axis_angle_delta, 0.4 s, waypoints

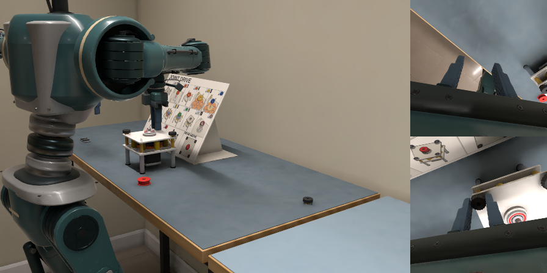R 424 155 121, 0 0 -100, -28 -96 0, 25. L 296 374 163, 0 0 -100, 34 -94 0, 50. Base. Camera -480 -1050 455, 67 71 -24, 73 -69 0

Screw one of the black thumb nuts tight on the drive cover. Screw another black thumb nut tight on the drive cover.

right position: 0.2 0.0 -0.1; rotation: 0.01 -0.01 -1.00 32.2; gripper: 2.1
left position: 0.0 0.0 0.0
base: 0.0 0.0 0.0
